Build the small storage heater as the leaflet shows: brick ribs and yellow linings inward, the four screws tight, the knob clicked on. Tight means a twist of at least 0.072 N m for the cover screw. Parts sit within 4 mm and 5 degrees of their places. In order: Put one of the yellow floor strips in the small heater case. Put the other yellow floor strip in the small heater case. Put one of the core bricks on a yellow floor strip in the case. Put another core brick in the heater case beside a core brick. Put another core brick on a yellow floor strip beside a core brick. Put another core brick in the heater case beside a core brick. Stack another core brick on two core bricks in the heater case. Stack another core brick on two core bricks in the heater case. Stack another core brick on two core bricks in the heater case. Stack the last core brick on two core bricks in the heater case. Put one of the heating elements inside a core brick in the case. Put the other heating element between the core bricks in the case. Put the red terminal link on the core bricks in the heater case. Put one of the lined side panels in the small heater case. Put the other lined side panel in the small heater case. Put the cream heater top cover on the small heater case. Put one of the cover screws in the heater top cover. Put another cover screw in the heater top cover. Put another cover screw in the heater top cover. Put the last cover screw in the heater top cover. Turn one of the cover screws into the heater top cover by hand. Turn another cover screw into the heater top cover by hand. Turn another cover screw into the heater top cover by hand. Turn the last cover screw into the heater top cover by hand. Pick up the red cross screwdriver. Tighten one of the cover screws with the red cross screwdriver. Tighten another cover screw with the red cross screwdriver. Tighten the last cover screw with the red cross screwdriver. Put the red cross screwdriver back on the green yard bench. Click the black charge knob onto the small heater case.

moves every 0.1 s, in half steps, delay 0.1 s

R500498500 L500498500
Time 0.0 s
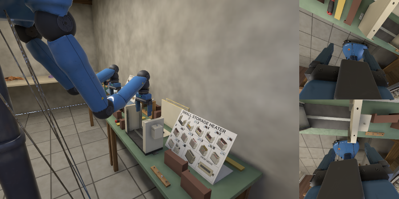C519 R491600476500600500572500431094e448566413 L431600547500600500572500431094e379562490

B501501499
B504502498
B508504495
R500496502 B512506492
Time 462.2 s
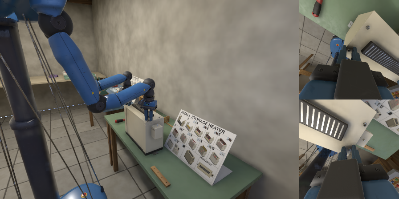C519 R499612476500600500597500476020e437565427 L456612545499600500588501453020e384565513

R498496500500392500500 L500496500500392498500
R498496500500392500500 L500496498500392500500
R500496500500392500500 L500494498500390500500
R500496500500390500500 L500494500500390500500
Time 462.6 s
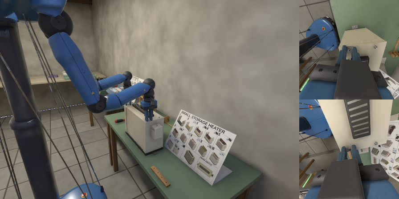C519 R499612476500600500583500555020e437565427 L456612545499600499594501533020e384565513

R500494500500390500500 L500496500500392500500
R500494500500392498500 L500496500500392500500
R500496500500392498500 L500496500500392500500
R500496500500390500500 L500496500502392500500
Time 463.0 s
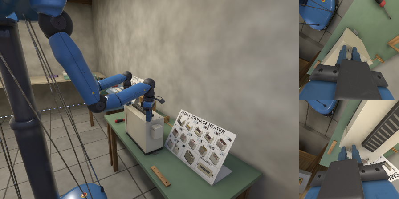C519 R499612476500600500515500599020e437565427 L456612545500600499538501592020e384565513

R500494500500398500500 L500496500502398500500
R500494500500438500500 L500494498500436500500
hold
L498496500
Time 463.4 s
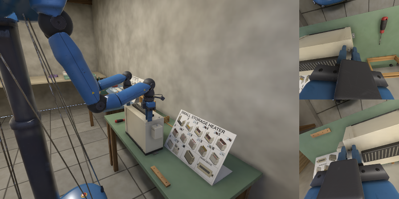C519 R499612476500600500457500590020e437565428 L456612545500600500480500598020e384565513

R500496500500500500500
L500496500500500500500
hold
R500494498500500500480 L500494500500500500480
hold
R498496500
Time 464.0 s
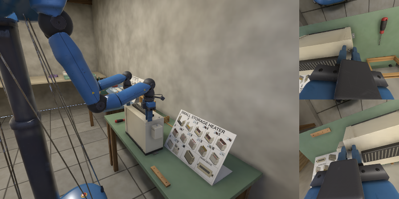C519 R499612476500600500457500590020e437565428 L456612545500600500480500598020e384565513

hold
R500496500
hold
R500496500502508500500 L500496498500508500500
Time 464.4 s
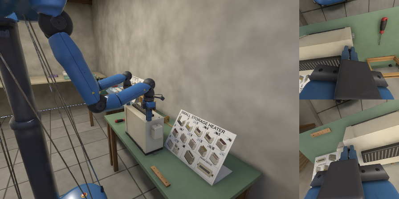C519 R499612476500600500457500590008e437565428 L456612545500600500480500598008e384565513

R500496500502546500500 L500496498500546500500
R500496500500588500500 L500496498500588500500
R500496500500606500500 L500496500500606500500
R500496500500608500500 L500496500500608500500
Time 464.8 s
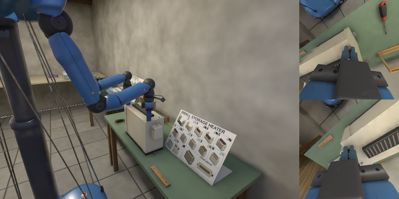C519 R499612476500600500501500600008e437565427 L456612545500600500525500597008e384565513

R500496500500608500500 L500496500500608500500
R500496500500610500500 L500496500500610500500
R500496498500610500500 L500496500500610500500
R500496498500608500500 L500496500500608500500
